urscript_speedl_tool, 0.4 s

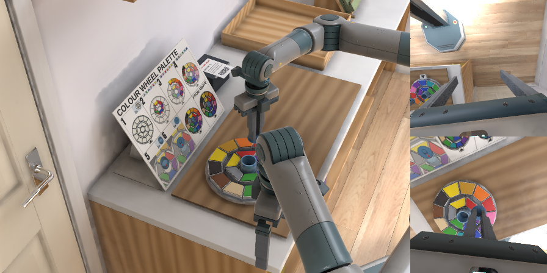R 122 1187 1275, 1 100 0, 84 -1 54, 12. L 114 969 724, 0 100 0, -38 0 -93, 128. Base. Camera 1302, -2 68 73, 100 3 0

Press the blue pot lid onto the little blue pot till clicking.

speedl(in_tool([-0.051, -0.072, 0.038, 0.00, 0.00, 0.00]), a=5) # right
rq_move(241) # right
speedl(in_tool([0.000, 0.000, 0.000, 0.00, 0.00, 0.00]), a=5) # left
rq_move(0) # left
set_base([0.000, 0.000, 0.000])
